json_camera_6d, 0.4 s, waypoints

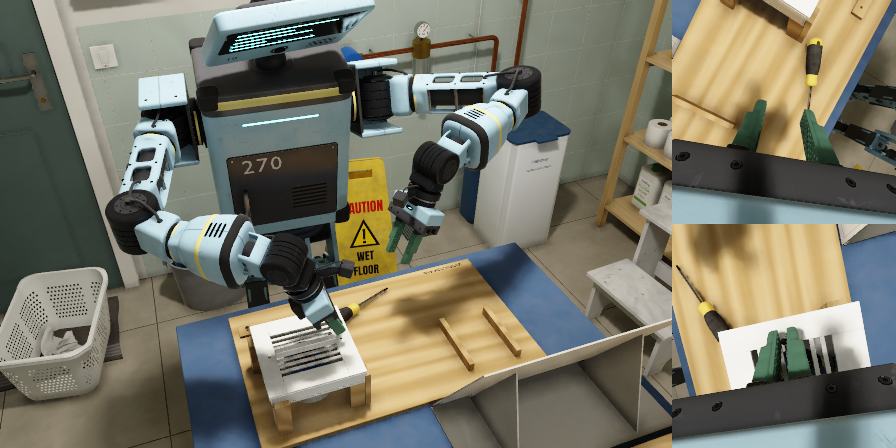R 2 196 1153, 44 64 63, 30 55 -78, 9. L 134 61 1260, -32 88 35, -56 -47 68, 40. Base. Camera 988, -3 -81 -59
{"right": {"position": [0.002, 0.196, 1.153], "rotation": [0.849, -0.527, -0.048, 0.301, 0.555, -0.776], "gripper": 0.009}, "left": {"position": [0.134, 0.061, 1.260], "rotation": [-0.765, -0.016, -0.644, -0.561, -0.474, 0.679], "gripper": 0.040}, "base": [0.000, 0.000, 0.000]}

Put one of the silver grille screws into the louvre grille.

{"right": {"position": [0.008, 0.202, 1.157], "rotation": [0.853, -0.520, -0.042, 0.298, 0.553, -0.778], "gripper": 0.008}, "left": {"position": [0.135, 0.061, 1.261], "rotation": [-0.765, -0.016, -0.644, -0.562, -0.474, 0.678], "gripper": 0.040}, "base": [0.000, -0.001, 0.000]}
